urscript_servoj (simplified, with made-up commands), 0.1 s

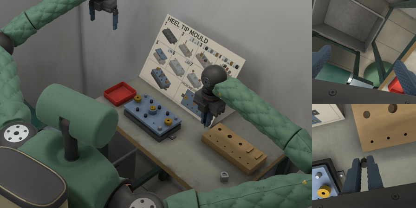R joints 105 52 -87 126 -74 96 -91, 594 -172 102, 0 0 -100, -24 -97 0, 12. L joints 93 57 -67 90 92 -115 34, 797 453 190, 0 0 -100, 0 -100 0, 110. Torso joints 455. Camera -594 -631 1283, 65 37 -66, 54 -84 6
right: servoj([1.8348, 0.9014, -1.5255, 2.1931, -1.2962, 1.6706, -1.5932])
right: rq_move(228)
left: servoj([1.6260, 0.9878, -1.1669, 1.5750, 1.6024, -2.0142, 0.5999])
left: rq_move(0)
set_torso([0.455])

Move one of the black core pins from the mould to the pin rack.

right: servoj([1.8085, 0.9369, -1.5331, 2.1902, -1.3310, 1.6698, -1.6345])
right: rq_move(255)
left: servoj([1.6255, 0.9878, -1.1673, 1.5737, 1.6019, -2.0138, 0.5987])
